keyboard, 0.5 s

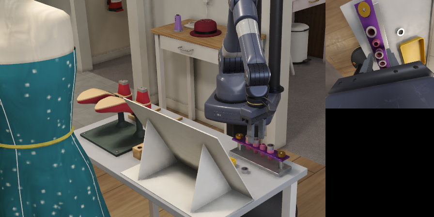R 272 773 1503, 0 100 0, -78 0 -62, 40. Camera 1663, -2 40 92, 100 6 0

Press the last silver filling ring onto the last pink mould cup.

> a41 f7 s66
